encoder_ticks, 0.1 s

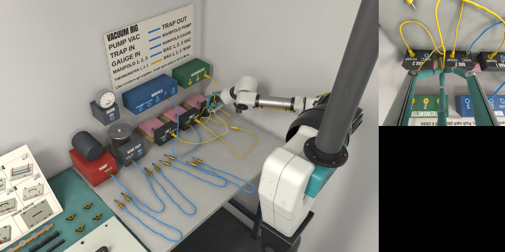R joints 14 60 -30 98 35 -43 -25, 665 -490 121, 70 -2 -71, 38 86 35, 0, tips 0 -5 200, 6 4 201, -4 3 201. Torso joints 532. Base. Camera -149 555 1101, 51 -57 -64, -74 -67 0
2208,2731,1711,3162,2443,1564,1763,0,0,-5,200,6,4,201,-4,3,201,532,0,0,2048

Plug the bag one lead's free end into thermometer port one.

2231,2758,1715,3190,2478,1534,1760,0,0,2,198,-2,-2,197,4,-2,197,532,0,0,2048
